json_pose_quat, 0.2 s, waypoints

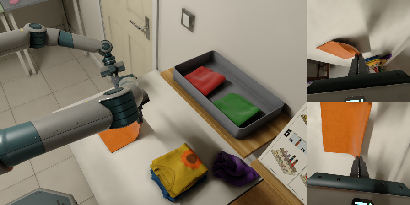R 691 -70 121, 16 0 -99, 99 0 16, 3. L 700 139 110, -9 -74 -66, 97 -22 12, 3. Base. Camera 304 -800 1115, 37 58 -73, 84 -54 0
{"right": {"position": [0.691, -0.070, 0.121], "rotation": [0.057, 0.703, 0.707, 0.054], "gripper": 0.003}, "left": {"position": [0.700, 0.139, 0.110], "rotation": [0.296, 0.727, 0.550, -0.286], "gripper": 0.003}, "base": [0.000, 0.000, 0.000]}

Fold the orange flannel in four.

{"right": {"position": [0.678, -0.071, 0.122], "rotation": [0.073, 0.702, 0.705, 0.070], "gripper": 0.005}, "left": {"position": [0.689, 0.138, 0.112], "rotation": [0.277, 0.773, 0.495, -0.284], "gripper": 0.002}}
